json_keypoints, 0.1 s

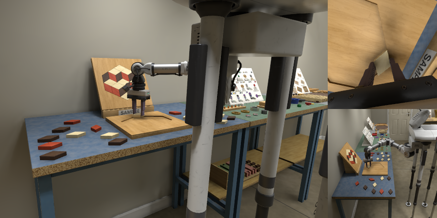R 741 3 39, 0 0 -100, 87 50 0, 37. Base. Camera -232 492 300, 81 -54 -21, -55 -84 2
{"arm": {"points": [740.6, 3.2, 159.4, 716.2, -11.1, 39.3, 765.7, 17.6, 39.4]}, "base": [0.0, 0.0, 0.000]}

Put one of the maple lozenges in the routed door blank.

{"arm": {"points": [740.8, 3.1, 154.4, 720.5, -8.6, 34.3, 761.4, 15.1, 34.4]}, "base": [-0.2, -0.3, 0.000]}
